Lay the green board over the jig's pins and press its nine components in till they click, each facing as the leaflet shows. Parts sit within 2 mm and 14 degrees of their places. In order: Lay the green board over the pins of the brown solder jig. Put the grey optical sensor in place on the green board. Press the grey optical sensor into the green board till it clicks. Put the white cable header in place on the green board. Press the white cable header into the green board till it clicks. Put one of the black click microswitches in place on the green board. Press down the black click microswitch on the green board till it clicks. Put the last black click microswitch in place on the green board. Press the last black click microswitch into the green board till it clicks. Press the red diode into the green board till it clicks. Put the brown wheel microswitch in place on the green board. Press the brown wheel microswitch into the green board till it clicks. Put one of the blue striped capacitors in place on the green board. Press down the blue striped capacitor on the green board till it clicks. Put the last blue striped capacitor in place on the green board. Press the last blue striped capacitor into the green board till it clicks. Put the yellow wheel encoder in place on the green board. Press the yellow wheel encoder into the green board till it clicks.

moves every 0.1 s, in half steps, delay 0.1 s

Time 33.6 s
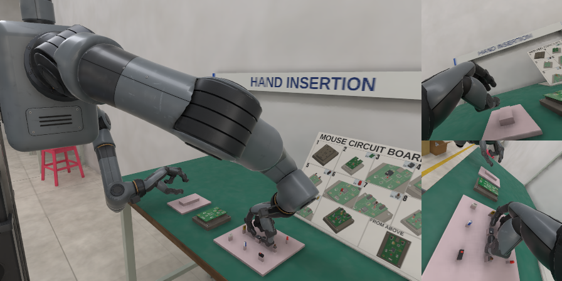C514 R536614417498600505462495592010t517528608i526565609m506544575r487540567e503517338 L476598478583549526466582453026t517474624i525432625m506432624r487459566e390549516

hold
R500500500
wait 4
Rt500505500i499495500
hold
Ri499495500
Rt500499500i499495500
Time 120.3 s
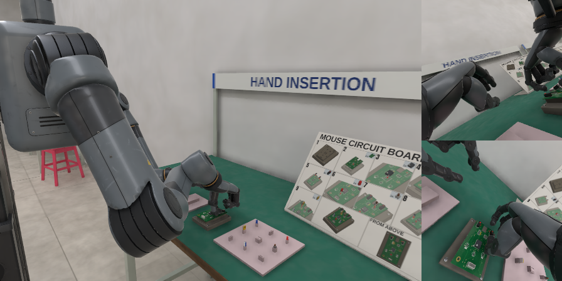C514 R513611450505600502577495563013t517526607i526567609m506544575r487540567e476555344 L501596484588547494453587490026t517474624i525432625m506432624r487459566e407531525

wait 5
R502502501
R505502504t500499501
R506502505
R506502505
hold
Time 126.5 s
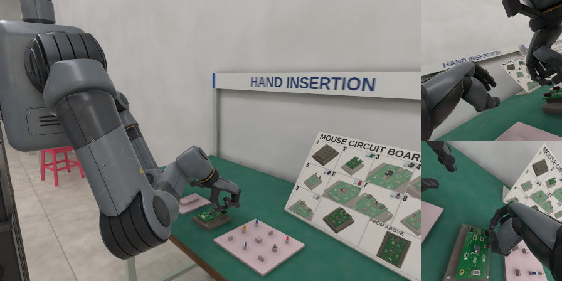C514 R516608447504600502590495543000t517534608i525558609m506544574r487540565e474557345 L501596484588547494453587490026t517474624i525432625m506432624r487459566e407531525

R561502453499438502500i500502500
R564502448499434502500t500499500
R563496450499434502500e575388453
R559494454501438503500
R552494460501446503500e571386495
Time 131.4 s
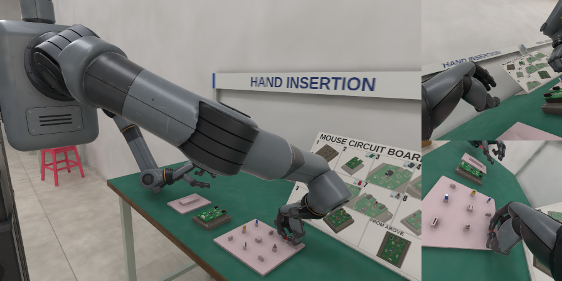C514 R556614414497600504473495596000t517537608i525554609m506544575r487540567e504525345 L501596484588547494453587490026t517474624i525432625m506432624r487459566e407531525

Rt501501498m500500497r500500497
R500498500t501503499i500498499m500500497
R500490500m500500497r500500497
R498482499
R498478499t500502499
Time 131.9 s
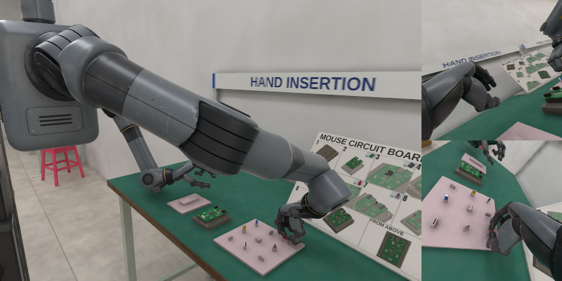C514 R556612414497600504473495596000t517537608i525554609m506544571r487541563e504523344 L502596484588547494453587490026t517474624i525432625m506432624r487459566e407531525

R497482501i500498499
hold
R500498500
hold
hold
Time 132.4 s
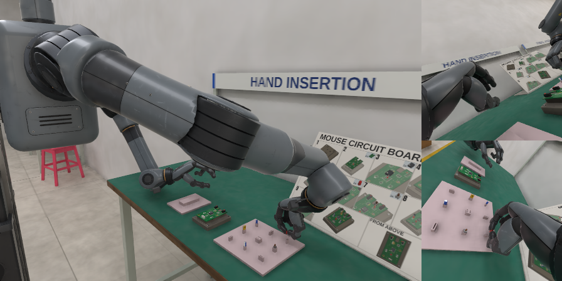C514 R555609414497600504473495596000t517537608i525554609m506544570r487541562e504522343 L501596484588547494453587490026t517474624i525432625m506432624r487459566e407531525

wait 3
R495498502
R486498507
R474498514
R460498524500502500500
R445498534r500500501e494484480
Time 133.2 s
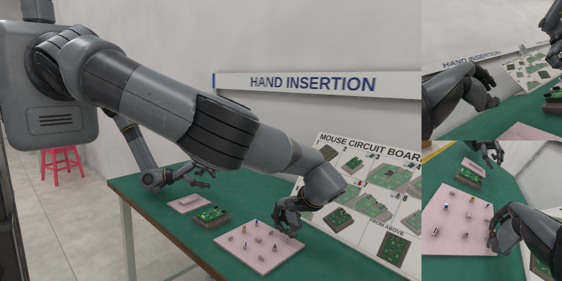C514 R551609417497600504473495596000t517537608i525554609m506544570r487541562e503521341 L502596484588547494453587490026t517474624i525432625m506432624r487459566e407531525

R431496541500502500500t501501499m500500501e496482480
R415498546502504501500e495488482
R405500548502504501500e494488484
R402498549502504501500t500501500
R405494553
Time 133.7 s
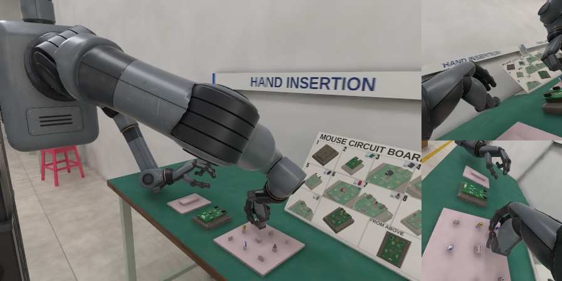C514 R530609429497600505476495597000t517537607i525554609m506544571r487541563e502518337 L502596484588547494453587490026t517474624i525432625m506432624r487459566e407531525

R408496550500504500500 L500500500
R413498546
R422502539502502501500
R434506533502502501500
R453508525
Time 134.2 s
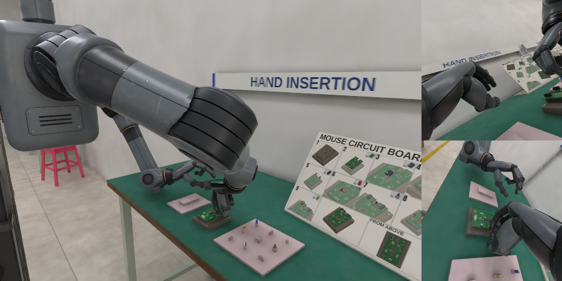C514 R508608440497600505478495597000t517536608i525553609m506544571r487541563e501521337 L501596484588547494453587490026t517474624i525432625m506432624r487459566e407531525

R467508520503502499500
R482508511
R491506505
hold
hold
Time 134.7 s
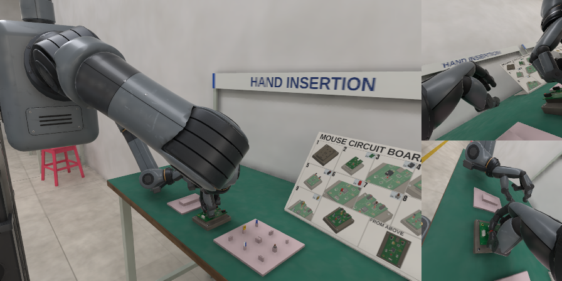C514 R500610445498600506479494598000t517536608i525553609m506544571r487541563e499527338 L501596484588547494453587490026t517474624i525432625m506432624r487459566e407531525

hold
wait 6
L493500497500496500500
R500502500 L483502494497492501500
L468502492493484501500
R499500502 L459504490491478500500
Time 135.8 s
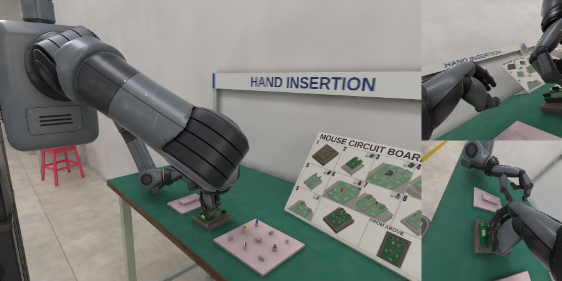C514 R500611445498600506479494598000t517536608i525553609m506544571r487541563e499527338 L499596483588547497453587487026t517474624i525432625m506432624r487459566e404533525

L453504487490474498500
L451504486487472499500
L448506483487470499500
L448506483489470499500e473540477
L452506484489472499500e478536477
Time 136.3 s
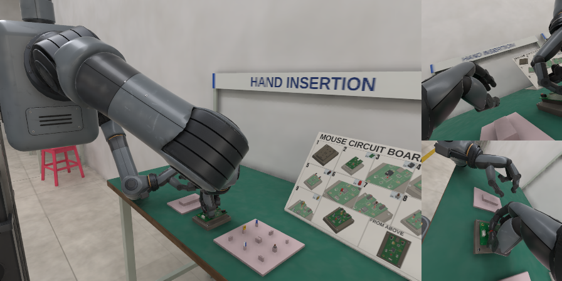C514 R500610445498600506479494598000t517536608i525553609m506544571r487541563e499527338 L485597480587548515459585466026t517474624i525432625m506432624r487459566e395543521

L459504488490476498500e480532477
L471502491494482499500e484524482
L483500494496488500500e491514487
L493500497
hold
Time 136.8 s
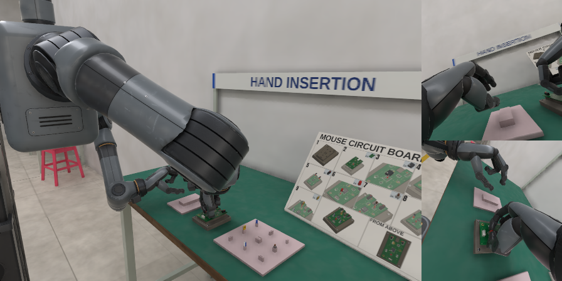C514 R500610445498600506479494598000t517536608i525553609m506544571r487541563e499527338 L477598478583549526467582453026t517474624i525432625m506432624r487459566e391548517

hold
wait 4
R500502500
R499502502
hold
hold
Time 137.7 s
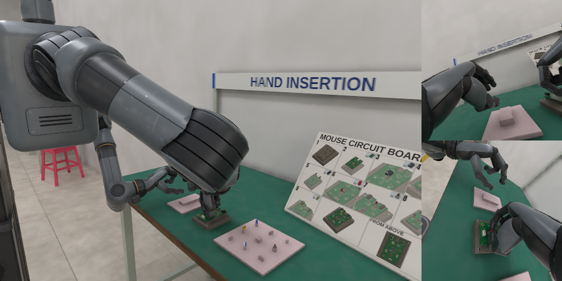C514 R500611445498600506479493598000t517536608i525553609m506544571r487541563e499528339 L477598478583549526467582453026t517474624i525432625m506432624r487459566e391548517

L498500499
hold
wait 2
R500502500
L500502500
R498502499
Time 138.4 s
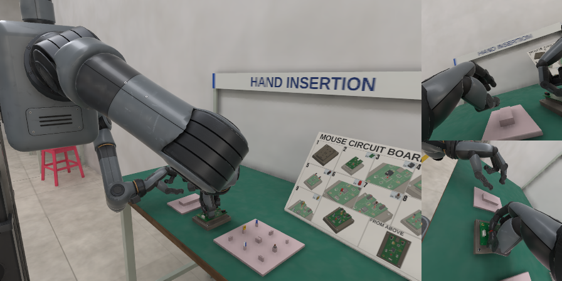C514 R500611445498600506479494598000t517536608i525553609m506544571r487541563e499528339 L477598478583549526467582453026t517474624i525432625m506432624r487459566e391548516

hold
R500500500 L500500500
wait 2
R500498500
R501496498
R501498498
R500502500
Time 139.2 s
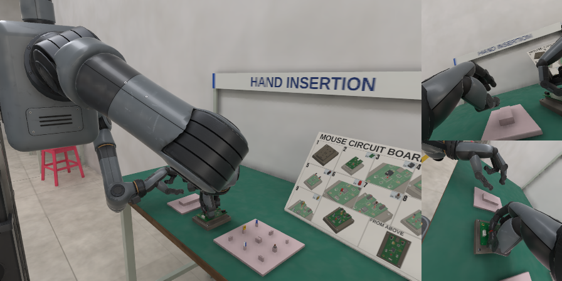C514 R500611445498600506479494598000t517536608i525553609m506544571r487541563e499527338 L477598478583549526467582453026t517474624i525432625m506432624r487459566e391549516

hold
hold
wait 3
R500502500
R500504500
R498504499
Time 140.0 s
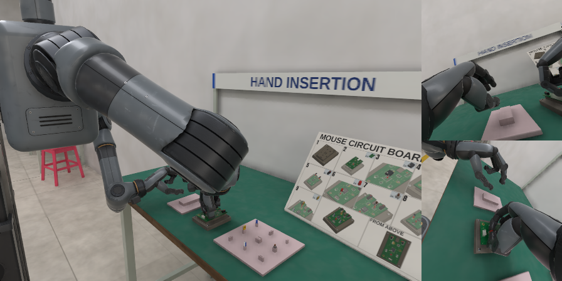C514 R500611445498600506479494598000t517537608i524553609m506544571r487541563e499528339 L477598478583549526467582453026t517474624i525432625m506432624r487459566e391549516

hold
hold
hold
Rt500501500
hold
